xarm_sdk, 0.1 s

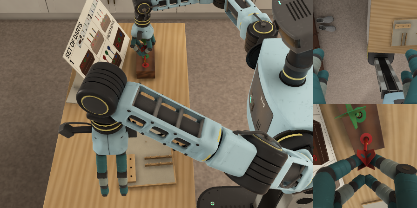R 456 -466 153, 2 5 -100, -96 27 -1, 2, tips 18 -7 130, 19 10 131, -19 5 130, -19 -6 130. L 502 267 525, 0 0 -100, 0 -100 0, 112, tips 19 66 131, 19 -66 131, -19 -66 131, -19 66 131. Base. Camera 423 666 1194, -1 -63 -78, -100 3 -1
right.set_servo_cartesian([456.1, -466.3, 152.6, -179.4, 3.1, -105.8])
right.set_gripper_position(13)
right.move_thumb(18.3, -7.5, 130.4)
right.move_index(18.6, 10.4, 131.4)
right.move_middle(-18.6, 5.3, 130.0)
right.move_ring(-18.6, -5.6, 129.8)
left.set_servo_cartesian([502.0, 267.3, 525.2, -180.0, 0.1, 0.0])
left.set_gripper_position(850)
left.move_thumb(18.6, 66.1, 131.0)
left.move_index(18.6, -66.1, 131.0)
left.move_middle(-18.6, -66.1, 131.0)
left.move_ring(-18.6, 66.1, 131.0)
base.move(0.0, 0.0, 0.0)

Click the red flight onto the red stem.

right.set_servo_cartesian([456.4, -465.9, 151.3, -179.4, 3.3, -105.8])
right.set_gripper_position(0)
right.move_thumb(18.3, -8.5, 130.4)
right.move_index(18.6, 11.4, 131.4)
right.move_middle(-18.6, 6.3, 130.0)
right.move_ring(-18.6, -6.6, 129.8)
left.set_servo_cartesian([501.8, 267.6, 525.3, -180.0, 0.1, 0.0])
base.move(-0.1, 0.0, 0.0)
